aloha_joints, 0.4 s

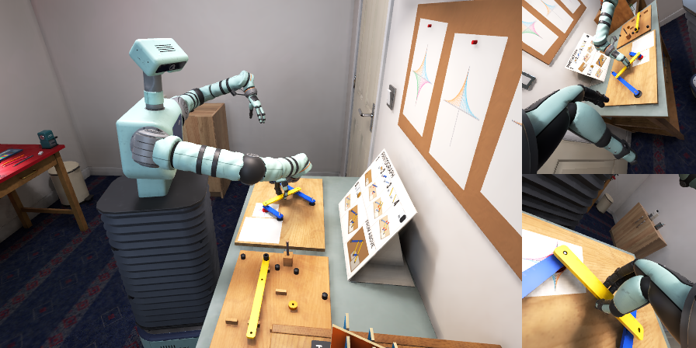R joints 81 31 -85 66 145 -73 -67, 494 -18 52, 3 1 -100, -53 85 -1, 18, tips 12 25 105, 18 55 105, 3 55 105. L joints 20 85 5 106 140 -93 -9, 420 370 273, 0 0 -100, -50 87 0, 81, tips 13 10 103, 18 -89 104, 3 -90 105. Torso joints 244. Base. Camera 348 -1105 734, 5 88 -46, 100 -8 -5
[0.342, 1.485, 0.096, 1.858, 2.440, -1.620, -0.151, 1.00, 0.013, 0.010, 0.103, 0.018, -0.089, 0.104, 0.003, -0.090, 0.105, 1.409, 0.542, -1.480, 1.147, 2.529, -1.269, -1.165, 0.22, 0.012, 0.025, 0.105, 0.018, 0.055, 0.105, 0.003, 0.055, 0.105, 0.244, 0.000, 0.000, 0.000]

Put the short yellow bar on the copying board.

[0.342, 1.485, 0.096, 1.858, 2.440, -1.620, -0.151, 1.00, 0.013, 0.010, 0.103, 0.018, -0.089, 0.104, 0.003, -0.089, 0.105, 1.403, 0.539, -1.480, 1.144, 2.524, -1.267, -1.170, 0.03, 0.012, 0.035, 0.102, 0.017, 0.049, 0.103, 0.004, 0.050, 0.104, 0.244, 0.000, 0.000, 0.000]
